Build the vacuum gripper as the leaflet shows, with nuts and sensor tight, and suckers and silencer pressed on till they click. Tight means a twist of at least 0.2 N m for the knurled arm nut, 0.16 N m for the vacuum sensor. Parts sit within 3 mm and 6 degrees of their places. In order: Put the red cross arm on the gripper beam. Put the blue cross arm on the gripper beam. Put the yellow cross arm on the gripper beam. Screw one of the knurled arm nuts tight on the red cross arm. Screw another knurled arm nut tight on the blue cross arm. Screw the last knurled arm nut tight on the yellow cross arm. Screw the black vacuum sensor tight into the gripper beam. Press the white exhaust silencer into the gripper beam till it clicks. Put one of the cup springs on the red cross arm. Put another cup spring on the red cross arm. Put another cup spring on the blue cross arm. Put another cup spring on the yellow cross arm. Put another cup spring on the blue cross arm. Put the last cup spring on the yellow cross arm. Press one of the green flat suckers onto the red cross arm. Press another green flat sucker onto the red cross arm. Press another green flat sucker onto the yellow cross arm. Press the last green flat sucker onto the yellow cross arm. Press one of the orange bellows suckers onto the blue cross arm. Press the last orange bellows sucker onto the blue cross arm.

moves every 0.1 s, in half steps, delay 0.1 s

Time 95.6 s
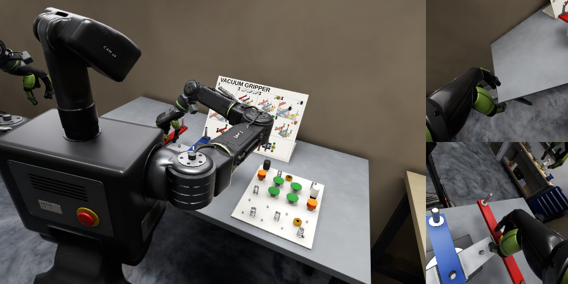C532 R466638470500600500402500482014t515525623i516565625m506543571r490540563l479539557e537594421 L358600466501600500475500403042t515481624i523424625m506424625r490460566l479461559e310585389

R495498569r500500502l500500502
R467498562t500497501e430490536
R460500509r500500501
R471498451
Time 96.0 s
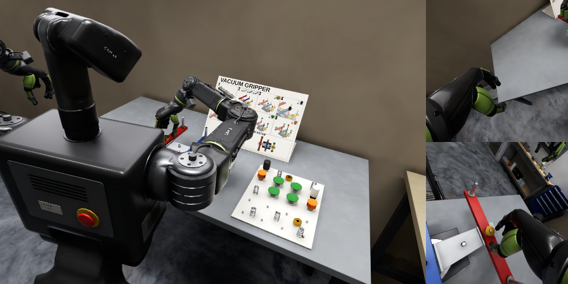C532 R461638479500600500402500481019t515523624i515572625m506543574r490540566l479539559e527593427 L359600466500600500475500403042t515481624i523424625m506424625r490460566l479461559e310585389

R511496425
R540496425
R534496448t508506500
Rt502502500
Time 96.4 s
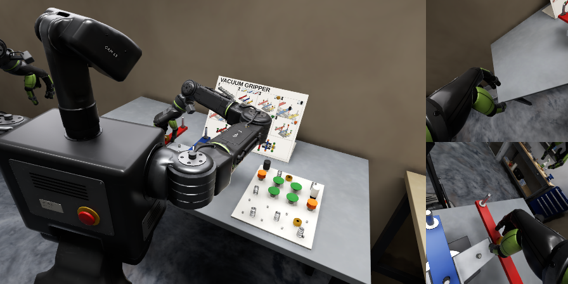C532 R465638467500600501402500482020t515522624i515571625m506543574r490540566l479539559e539594420 L359599465500600500474500403042t515481624i523424625m506424625r490460566l479461559e310585389

hold
hold
hold
hold
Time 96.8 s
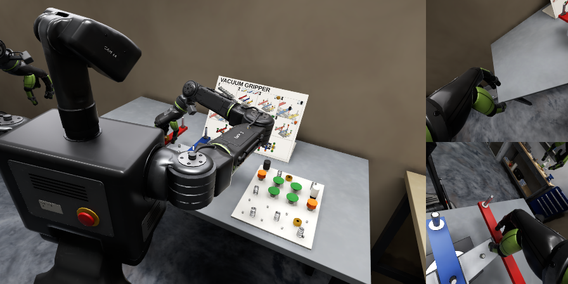C532 R465638467500600500402500482019t515523624i515571625m506543574r490540566l479539559e539594420 L359600466501600500475500403042t515481624i523424625m506424625r490460566l479461559e310585389

R506496495
hold
hold
hold
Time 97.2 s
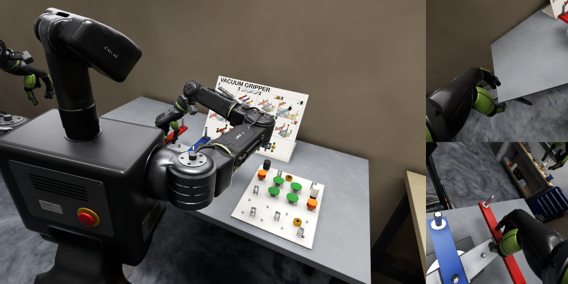C532 R465638467500600500402500482019t515523624i515571625m506543574r490540566l479539559e539594420 L359599465500600500475500403042t515481624i523424625m506424625r490460566l479461559e310585389

R514498533e485494508
R521498565e464492522 Le500500500
R495500572
R465502562
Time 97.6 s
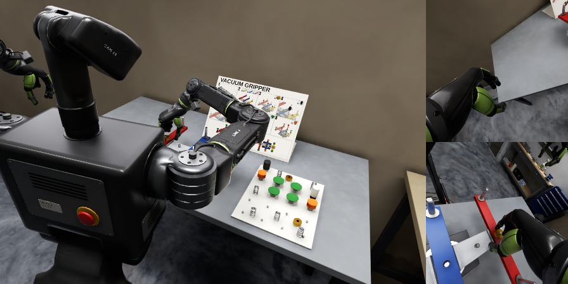C532 R466638476499600500402499481022t515523624i516576626m506543574r490540566l479539559e532593425 L359600465500600500475500403042t515481624i523424625m506424625r490460566l479461559e310585389

R460498512i499493500
R468500450i500498500
R509496424e562498468
R540496431t503502500e565496465 Le500500500
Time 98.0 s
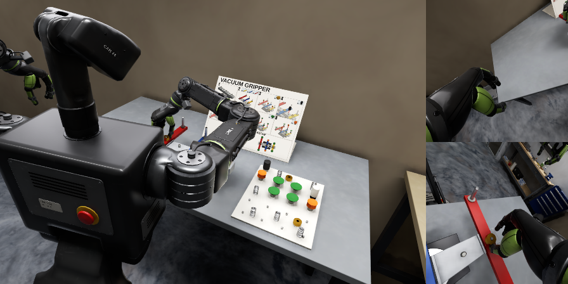C532 R461638473500600500402501482024t509518625i515571625m506543574r490540566l479539559e533593424 L359600466501600500475500403042t515481624i523424625m506424625r490460566l479461559e310584389

R543496485t507505500e528502483
R532500547e478504512
R492498575t500501500e437496535 Le500502503
R460500566t499500500
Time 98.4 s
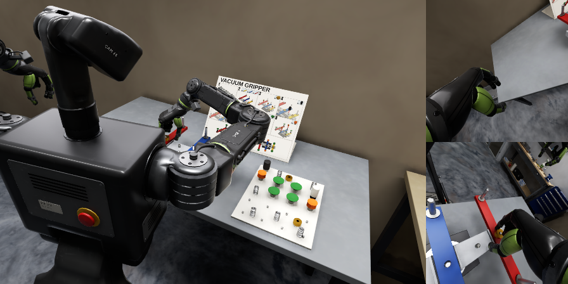C532 R466638477499600500402499481022t516523625i516576626m506543574r490540566l479539559e531593425 L359599465500600500475500403042t515481624i523424625m506424625r490460566l479461559e310584388

R458498511i499494499
R471496448
R511496423
R541496433t504502500e564500463
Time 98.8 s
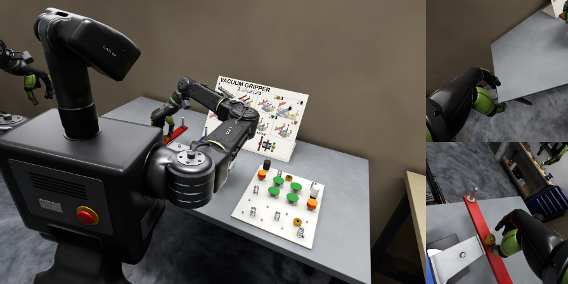C532 R461638473500600501402501482024t507518624i515571625m506543574r490540566l479539559e533593424 L359600466501600500475500403042t515481624i523424625m506424625r490460566l479461559e310585389

R545498484t509506500e528498483 Le501500501
R532500547e478496515
R492504572t501500500 Le500506503
R462498565t499500500i499498500
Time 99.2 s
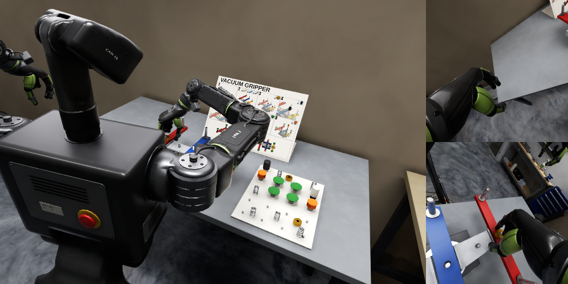C532 R466638476500600500402500481021t516523624i516575626m506543574r490540566l479539559e531593425 L359599465500600500475500403042t515481624i523424625m506424625r490460566l479461559e310586389

R460496512i499494500
R471500453t500498500i500501500
R505496452t500498500
R529496479
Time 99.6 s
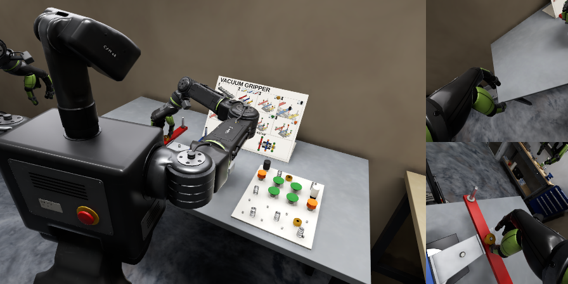C532 R461638475500600501402500481024t510518624i515572625m506543574r490540566l479539559e531593425 L359600466500600500474500403042t515481624i523424625m506424625r490460566l479461559e310585389

R524496494t506503500
Rt502501500
hold
hold
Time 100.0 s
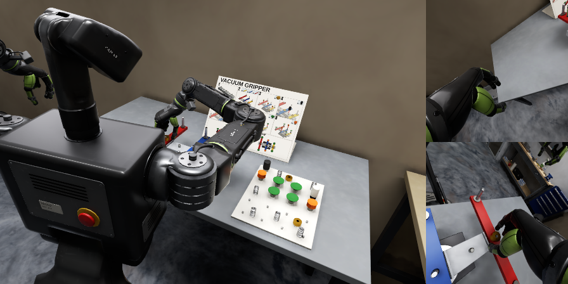C532 R463638475500600500402500482022t516521625i515573625m506543574r490540566l479539559e533593424 L359600466500600500475500403042t515481624i523424625m506424625r490460566l479461559e310585389

hold
hold
Rt500504500i500497500
Rt500508499i501493499m500500498r500501498l500500499
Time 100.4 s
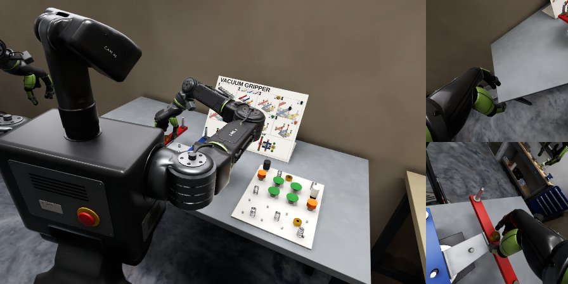C532 R463638474500600500402500482021t516522625i515572625m506543574r490540566l479539559e533593424 L359600466500600500475500403042t515481624i523424625m506424625r490460566l479461559e310585389

Rt500505500i500495500m499500500r500501500l500500501
Rt499504500i499496500m500500501l500500501
Rt499503500i499497500r500500501l500500501
Rt500504500i500496500
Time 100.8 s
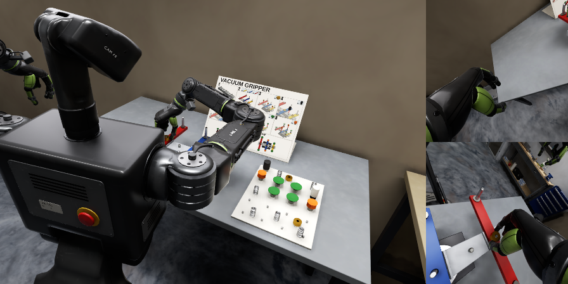C532 R463638475500600500402500482012t515528624i515566625m507543574r490541566l479539560e533593424 L359600466500600500475500403042t515481624i523424625m506424625r490460566l479461559e310585389

Rt500502500i500495500
Rt501506499i501494499m500500499l500500499
Rt502518494i503483494m500500497r500500497l500500497
Rt503529489i505473489l501500497
R503498497500512500500t503530488i505472488m500500497
R502496496500530500500t503530488i505471487m500500497r500500497l501501497
R502496496500544500500i504471487m500500497
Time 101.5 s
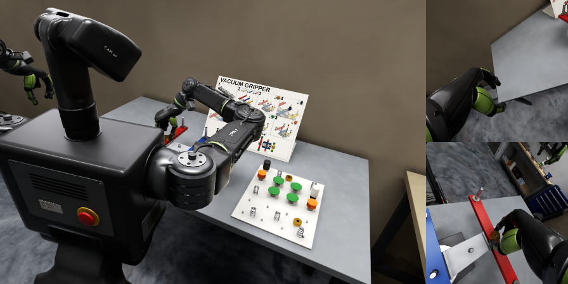C532 R463638475500600500401500488008t515530624i516564625m507543571r490540563l479539557e535593423 L359600466500600500475500403042t515481624i523424625m506424625r490460566l479461559e310585389

R501496499501550501500m500500497r500500497e532480482
R503496500501550501500t507530488m500500497r499500497l500500498
R503496500503550500500
R503496503501544499500t512530488i505472488m500500497r500501497l500500498
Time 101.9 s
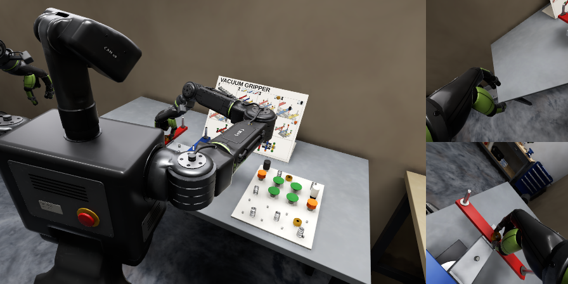C532 R463638474500600500403500523008t508531624i516563625m507543567r490540559l479540554e542589419 L359599465500600500475500403042t515481624i523424625m506424625r490460566l479461559e310585389

R504496504500532500500
R506496503501522501500t516530488m500500497r500501498l500501498
R506496503503518500500
R506496503501518499500t518531487i503474488m500501498r499501499
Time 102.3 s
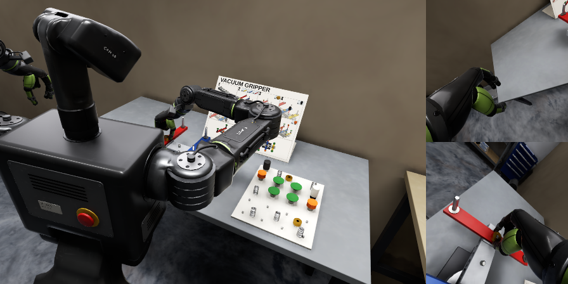C532 R463638474500600500410500543007t506531623i517562625m507544564r490541557l478541552e543586417 L359600465501600500475500403042t515481624i523424625m506424625r490460566l479461559e310585389

R501498499500494500500
hold
Rt518530487i501473487m500501500r500501499l500501499
hold
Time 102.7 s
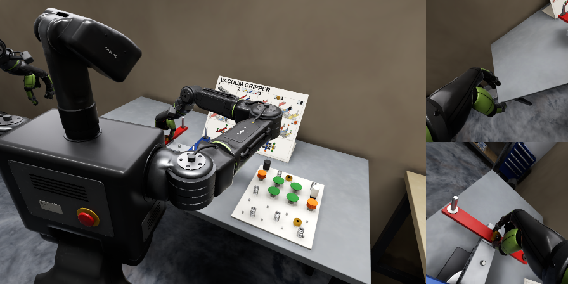C532 R463638474500600500409500542007t509531623i520562625m507545563r490542556l478541551e543587417 L359600466500600500474500403042t515481624i523424625m506424625r490460566l479461559e310585389

Rt518531487i501473488
R504498499500508500500
R501498499500500500500t520532486i503475489
hold
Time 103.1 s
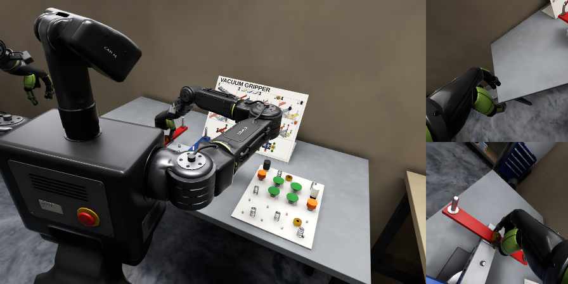C532 R463638474500600500410500543009t508530624i517562625m507545563r490543555l478542550e543587417 L359600466501600500475500403042t515481624i523424625m506424625r490460566l479461559e310585389

hold
Rt519532486i502473488
hold
Rt516531487
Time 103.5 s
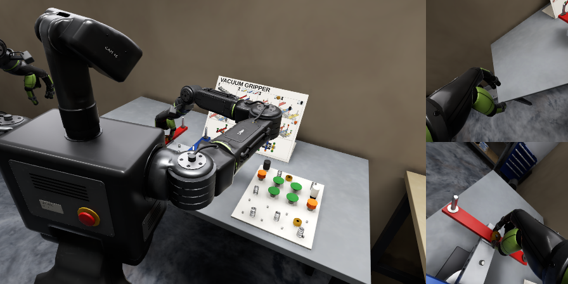C532 R463638474500600500409500541009t511530624i517563625m507545563r490543555l478542550e543587418 L359600466500600500475500403042t515481624i523424625m506424625r490460566l479461559e310585389

Rt510515496i502487496
Rt500501500i502500500
Rt501499500i502502500
R502498496t501497500i501504500
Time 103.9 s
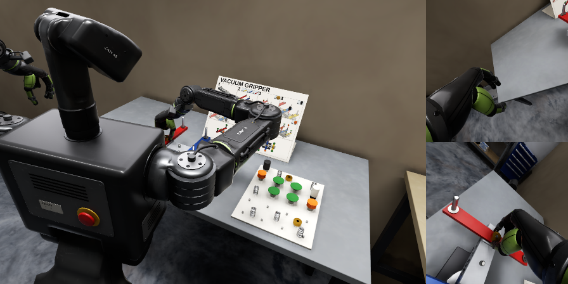C532 R463638474500600500409500541011t509528624i518564625m507545563r490543555l478542550e543587418 L359600466500600500475500403042t515481624i523424625m506424625r490460566l479461559e310585389

Rt503490499i501510500m500499502r500499502l500499501
Rt505490500i499511501m500499506r500499504l500499503
Rt504494500i498505500m500498507r500498507l501498506
Ri497501500m500499507l501499504
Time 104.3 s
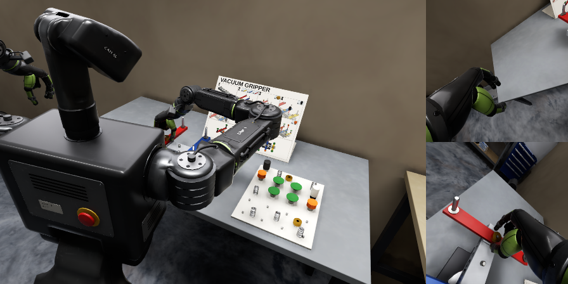C532 R463638474500600500409500541025t513519624i518574626m507544567r490542558l478541552e543587418 L359600466500600500475500403042t515481624i523424625m506424625r490460566l479461559e310585389

R504482496t501501501m499500506l501497504
R507460493r500500502l501499503
R525452480t500501500r500500502
R551462461501502499500m500500501r500500502
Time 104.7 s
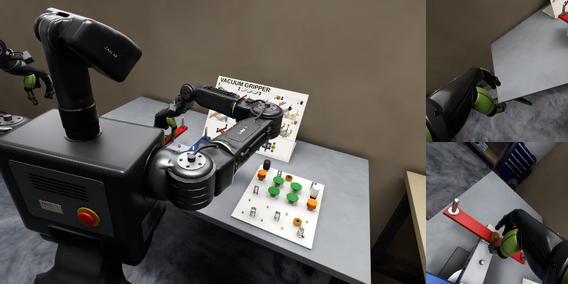C532 R464633473500600500409500542024t515519625i515574625m506544573r490540563l479539558e545584416 L359600466500600500475500403042t515481624i523424625m506424625r490460566l479461559e310585389

R573478447500504500500r500500502l500500501e562490441
R585494439500504500500l500500501e569496427
R591506436500504500500l500500501e568502417
R591508436500504500500
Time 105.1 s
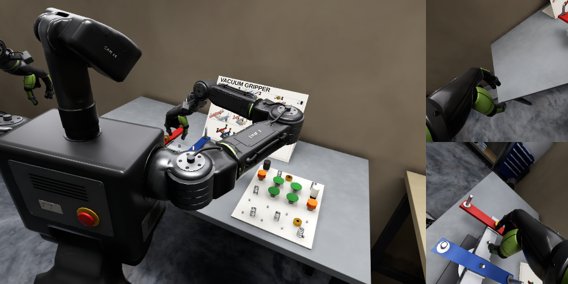C532 R480630462500600501410500544024t515520624i515574625m506543574r490540566l479539559e560583400 L359599465501600500475500403042t515481624i523424625m506424625r490460566l479461559e310585389

R589506438
R588504436497504500500
R589504438497504500500
R592506438499504499500t500499500i499501500
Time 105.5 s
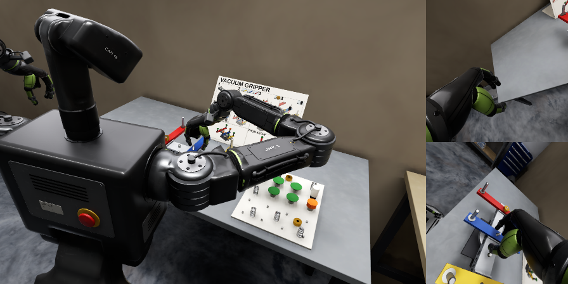C532 R499631448500600501412500547024t515520624i515574625m506543574r490540566l479539559e570587379 L359600466501600500474500403042t515481624i523424625m506424625r490460566l479461559e310585389

R592508438500504500500
R591508436e515504397
R589510438497504500500
R588512439499504499500
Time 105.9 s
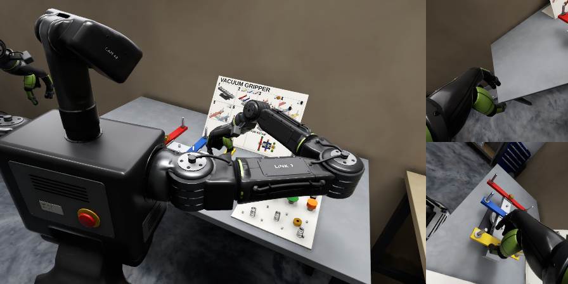C532 R519633435500600501413499549025t515519624i515574625m506543574r490540566l479539559e574588356 L359599465501600500475500403042t515481624i523424625m506424625r490460566l479461559e310585389

R586518437499504499500
R585518439
R586520440500504500500
R588522442500504500500
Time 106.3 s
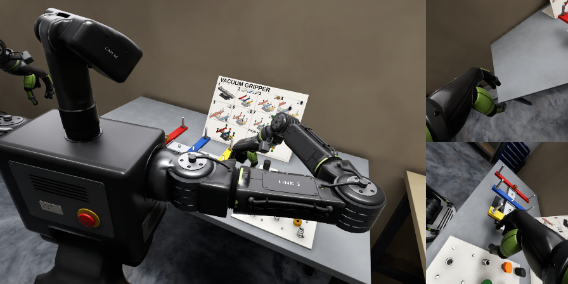C532 R537637421500600501414500552025t515519624i515575625m506543574r490540566l479539559e572590336 L359599465500600500475500403042t515481624i523424625m506424625r490460566l479461559e310585389

R588522439497504500500
R589522440497504500500
R588522442499504499500
R585522442500504500500e485504460
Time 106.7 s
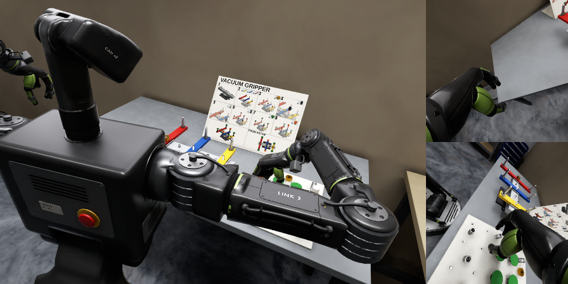C532 R557642408500600501416500555025t515519624i515575625m506543574r490540566l479539559e568589324 L359599465500600500475500403042t515481624i523424625m506424625r490460566l479461559e310585389

R583524443500504500500e487506468
R582526444499504499500e490504474
R564526455e495500486
R540526472e500500494
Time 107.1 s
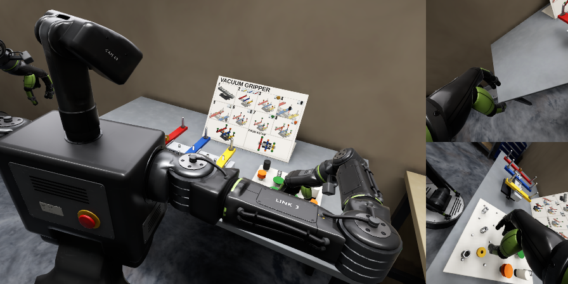C532 R574648396500600501418499557025t515519624i515575625m506543574r490540566l479539559e566590318 L359599465500600500475500403042t515481624i523424625m506424625r490460566l479461559e310586389

R519520488
hold
hold
hold
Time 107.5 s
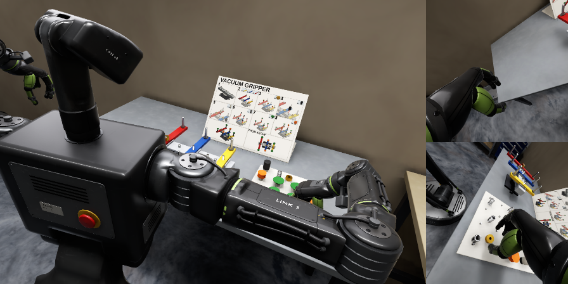C532 R578651393500600500418500557025t515519624i515575625m506543574r490540566l479539559e566590318 L359599465500600500475500403042t515481624i523424625m506424625r490460566l479461559e310586389

hold
hold
R498500504
R495500507
hold
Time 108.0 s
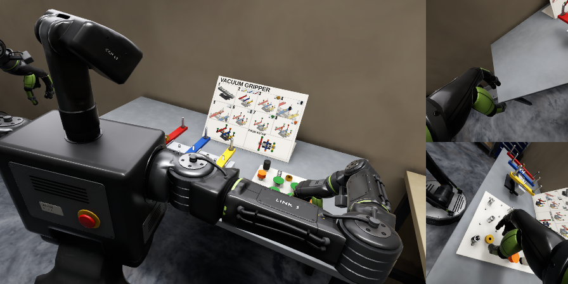C532 R577651393500600500418500557025t515519624i515575625m506543574r490540566l479539559e566590319 L359599465500600500475500403042t515481624i523424625m506424625r490460566l479461559e310586389

hold
hold
R503518506
R504538510
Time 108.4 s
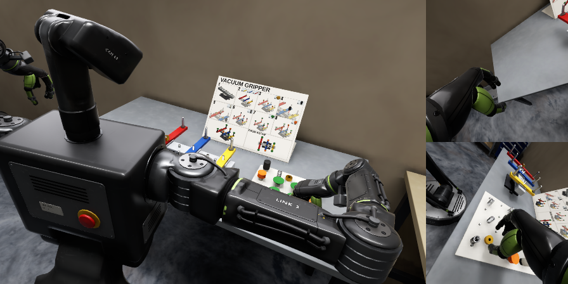C532 R578653394500600500418500557025t515519624i515575625m506543574r490540566l479539559e566590319 L359599465500600500475500403042t515481624i523424625m506424625r490460566l479461559e310586389

R502546509
R500542503
R500526500
R500510500
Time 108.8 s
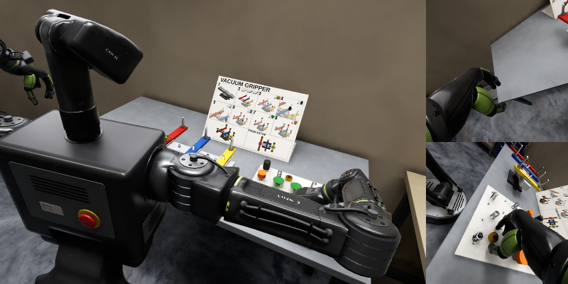C532 R578661395500600500418500557025t515519624i515575625m506543574r490540566l479539559e568590322 L359599465500600500475500403042t515481624i523424625m506424625r490460566l479461559e310586389

hold
hold
Rt500504500i500496500
Rt501504500i501495500
Ri500496500
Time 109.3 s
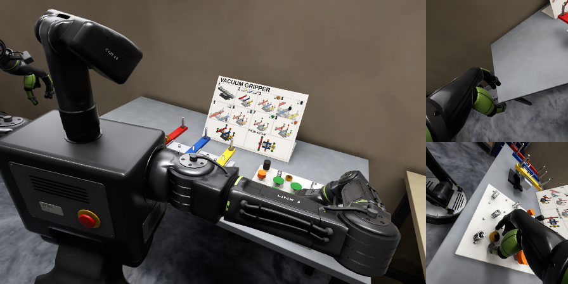C532 R578662395500600500418500557021t515522624i515572625m506543574r490540566l479539559e568590322 L359599465500600500475500403042t515481624i523424625m506424625r490460566l479461559e310586389

Rt500504499i500496499
Rt500503500i500496500
Rt500503500i500496500
Rt500502501
Rt500503500i500495500
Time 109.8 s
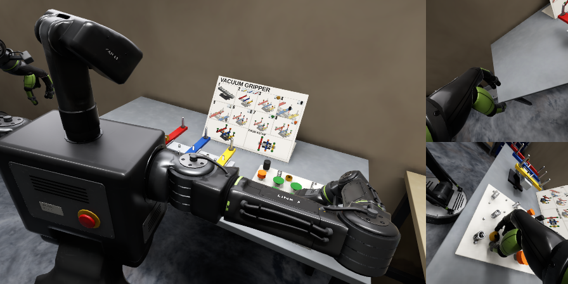C532 R578662395500600500418500557015t515526624i515567625m506543574r490540566l479539559e568590322 L359599465500600500475500403042t515481624i523424625m506424625r490460566l479461559e310586389

Rt500504500
Rt500505500i500495500
Rt500502499i500497499
Rt500507498i501493498m500500498r500500499l500500499
